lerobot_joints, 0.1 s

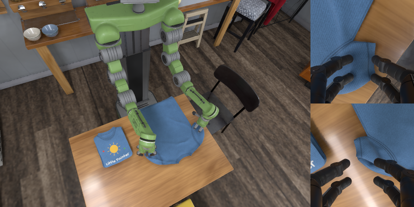R joints 0 19 50 41 54 -140 -11, 607 -200 90, 0 0 -100, 42 91 0, 40, tips 18 -28 147, 18 28 147, -18 28 147, -18 -28 147. L joints 4 13 45 47 47 -131 -19, 585 230 28, 0 0 -100, -45 89 0, 30, tips 18 23 147, 18 -23 147, -18 -23 147, -18 23 147. Torso joints 639. Base. Camera 863 -344 1205, -43 27 -86, 44 90 6
{"right_j1.pos": 0.4, "right_j2.pos": 18.6, "right_j3.pos": 49.9, "right_j4.pos": 40.6, "right_j5.pos": 54.2, "right_j6.pos": -140.0, "right_j7.pos": -11.4, "right_grip.pos": 31, "right_thumb_x.pos": 18.2, "right_thumb_y.pos": -27.8, "right_thumb_z.pos": 146.6, "right_index_x.pos": 18.4, "right_index_y.pos": 27.9, "right_index_z.pos": 146.6, "right_middle_x.pos": -18.4, "right_middle_y.pos": 27.9, "right_middle_z.pos": 146.8, "right_ring_x.pos": -18.4, "right_ring_y.pos": -27.9, "right_ring_z.pos": 146.5, "left_j1.pos": 3.7, "left_j2.pos": 12.8, "left_j3.pos": 44.8, "left_j4.pos": 46.5, "left_j5.pos": 47.4, "left_j6.pos": -130.8, "left_j7.pos": -19.3, "left_grip.pos": 24, "left_thumb_x.pos": 18.5, "left_thumb_y.pos": 22.9, "left_thumb_z.pos": 146.8, "left_index_x.pos": 18.4, "left_index_y.pos": -23.4, "left_index_z.pos": 146.7, "left_middle_x.pos": -18.4, "left_middle_y.pos": -23.1, "left_middle_z.pos": 147.0, "left_ring_x.pos": -18.4, "left_ring_y.pos": 23.4, "left_ring_z.pos": 146.8, "t1.pos": 639.2, "forward.pos": 0.0, "left.pos": 0.0, "turn_left.pos": 0.0}

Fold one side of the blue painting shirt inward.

{"right_j1.pos": 0.4, "right_j2.pos": 18.6, "right_j3.pos": 49.9, "right_j4.pos": 40.6, "right_j5.pos": 54.2, "right_j6.pos": -140.0, "right_j7.pos": -11.4, "right_grip.pos": 31, "right_thumb_x.pos": 18.2, "right_thumb_y.pos": -27.7, "right_thumb_z.pos": 146.6, "right_index_x.pos": 18.4, "right_index_y.pos": 28.3, "right_index_z.pos": 147.1, "right_middle_x.pos": -18.4, "right_middle_y.pos": 28.0, "right_middle_z.pos": 147.0, "right_ring_x.pos": -18.4, "right_ring_y.pos": -27.9, "right_ring_z.pos": 146.7, "left_j1.pos": 3.7, "left_j2.pos": 12.7, "left_j3.pos": 44.6, "left_j4.pos": 46.6, "left_j5.pos": 47.2, "left_j6.pos": -130.5, "left_j7.pos": -19.5, "left_grip.pos": 24, "left_thumb_x.pos": 18.5, "left_thumb_y.pos": 23.4, "left_thumb_z.pos": 146.8, "left_index_x.pos": 18.4, "left_index_y.pos": -23.8, "left_index_z.pos": 146.7, "left_middle_x.pos": -18.4, "left_middle_y.pos": -23.3, "left_middle_z.pos": 147.3, "left_ring_x.pos": -18.4, "left_ring_y.pos": 23.3, "left_ring_z.pos": 147.0, "t1.pos": 639.2, "forward.pos": -0.1, "left.pos": 0.0, "turn_left.pos": 0.0}
